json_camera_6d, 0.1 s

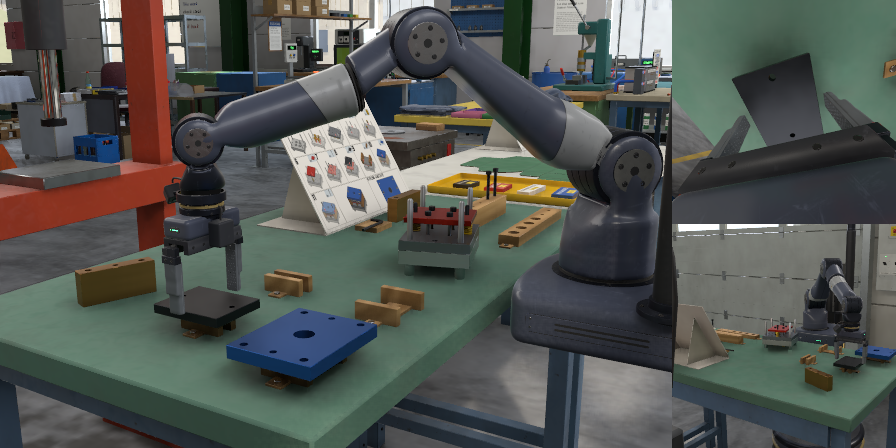R -188 101 1079, 1 97 23, 54 -20 82, 109. Base. Camera 1252, -1 -97 -23
{"arm": {"position": [-0.188, 0.101, 1.079], "rotation": [-0.841, -0.116, 0.529, 0.541, -0.202, 0.816], "gripper": 0.109}, "base": [0.000, 0.000, 0.000]}

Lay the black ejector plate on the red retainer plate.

{"arm": {"position": [-0.188, 0.108, 1.080], "rotation": [-0.841, -0.116, 0.529, 0.541, -0.202, 0.816], "gripper": 0.109}, "base": [0.000, 0.000, 0.000]}
